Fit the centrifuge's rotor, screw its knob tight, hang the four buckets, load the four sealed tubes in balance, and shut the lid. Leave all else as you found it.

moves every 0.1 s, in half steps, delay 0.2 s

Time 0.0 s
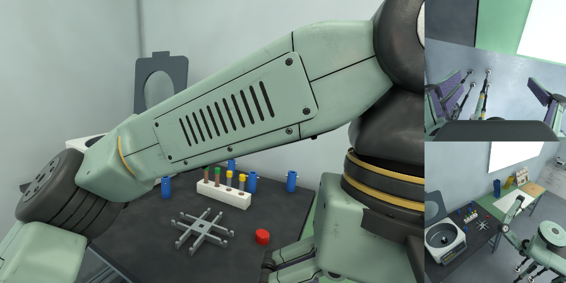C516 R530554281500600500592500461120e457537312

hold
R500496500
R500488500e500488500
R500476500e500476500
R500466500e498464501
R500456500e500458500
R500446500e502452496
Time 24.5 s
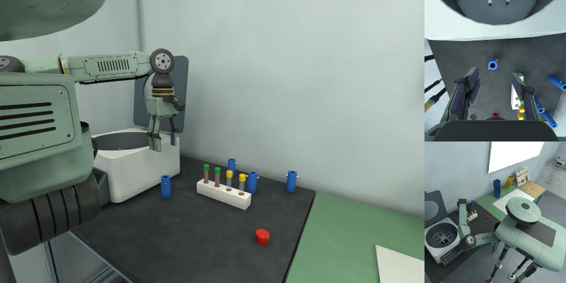C516 R466549412500600500556500583065e385504379

R566512455499468498500e545500534
R565510456499470498500e546504535
R565508456499468498500e552510540
R562504456500470500500e554506536
R562504453500470500500e555494528
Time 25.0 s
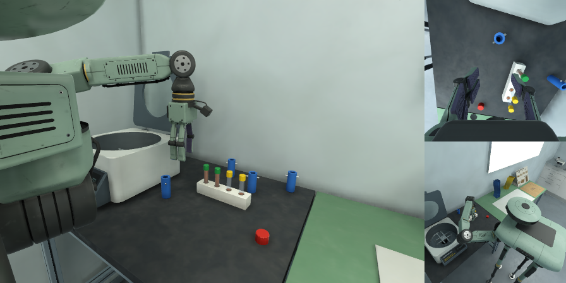C516 R485552399500600500527500596065e396505389

R564506452500468500500e561496528
R567508452499468498500e565502530
R567510452499468498500e570514534
R564510452499468498500e571510528
R561510452500470500500e574516528
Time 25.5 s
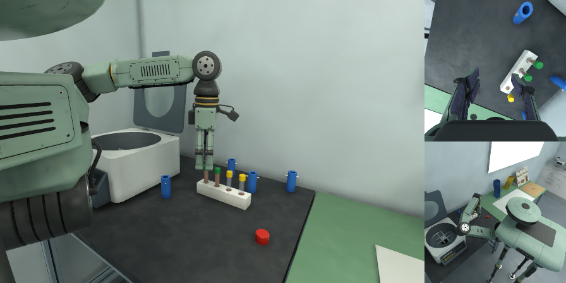C516 R500554388500600500502500600065e413506397

R564512452500470500500e576508522
R561520454500470500500e574506516
R558524457500468497500e571516515
R550532460500470497500e561518513
R545540464499472498500
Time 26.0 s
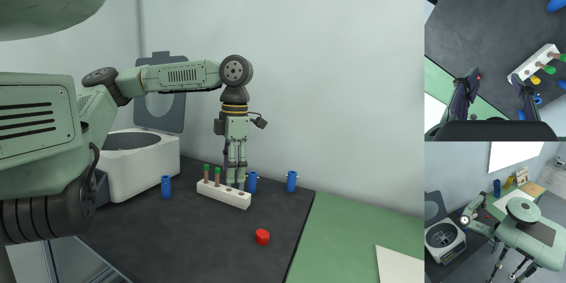C516 R516557376499600500475500597065e433508402

R540548466500476500500e549512504
R537552466500476500500e553536512
R535558467499476498500e551538510
R536560471499476498500e548526506
R530550476502480499500e538514500
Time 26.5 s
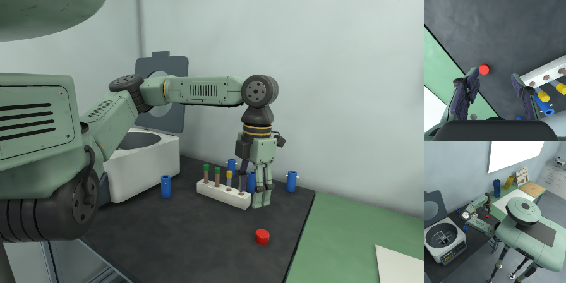C516 R529571365499600500450500587065e447514404

R522536485502486499500
R511520491
hold
R500500500
hold
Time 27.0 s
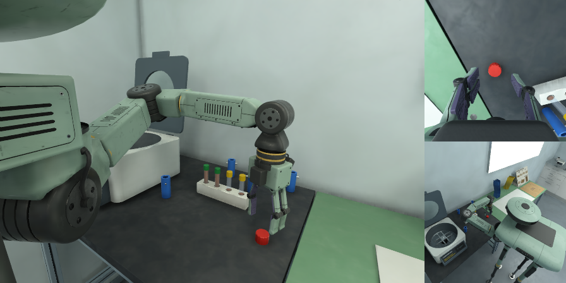C516 R533579361500600500441500581065e454516404

hold
hold
R500508500500500500483
R499516498
R499528498
R502534499
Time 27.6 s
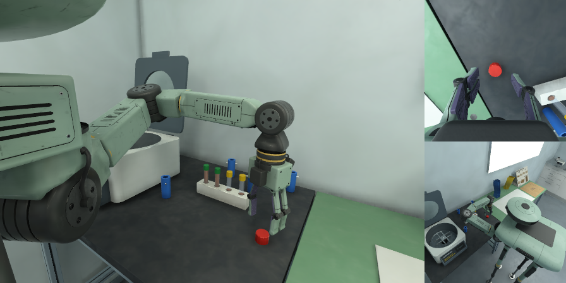C516 R533581362500600500441500581058e454517405

R502540499
R499540498
R499532498
R502522499
R502512499
